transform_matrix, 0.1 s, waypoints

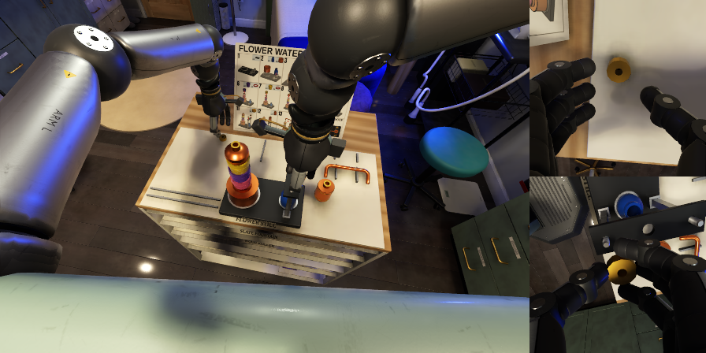R 379 -57 1124, 9 -3 -100, 96 -26 9, 20, tips 0 -16 143, 23 6 144, 0 22 148, -23 6 144. L 691 191 933, 0 0 -100, -100 8 0, 40, tips 0 30 145, 23 -28 147, 0 -28 146, -23 -28 147. Base. Head 3 58. Camera 125 5 1515, 53 2 -85, 5 -100 0
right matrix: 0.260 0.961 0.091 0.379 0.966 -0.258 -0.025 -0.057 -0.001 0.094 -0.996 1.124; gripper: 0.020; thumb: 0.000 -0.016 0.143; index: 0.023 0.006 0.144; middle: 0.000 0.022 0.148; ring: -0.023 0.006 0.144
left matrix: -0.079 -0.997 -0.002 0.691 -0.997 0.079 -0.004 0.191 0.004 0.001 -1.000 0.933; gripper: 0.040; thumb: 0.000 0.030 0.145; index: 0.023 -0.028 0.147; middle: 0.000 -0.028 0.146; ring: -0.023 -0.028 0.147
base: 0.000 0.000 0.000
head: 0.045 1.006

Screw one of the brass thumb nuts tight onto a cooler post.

right matrix: 0.221 0.971 0.094 0.382 0.975 -0.220 -0.018 -0.049 0.003 0.096 -0.995 1.121; gripper: 0.007; thumb: 0.000 -0.006 0.140; index: 0.023 0.007 0.144; middle: 0.000 0.003 0.141
left matrix: -0.079 -0.997 -0.001 0.691 -0.997 0.079 -0.003 0.190 0.003 0.001 -1.000 0.934; middle: 0.000 -0.028 0.147
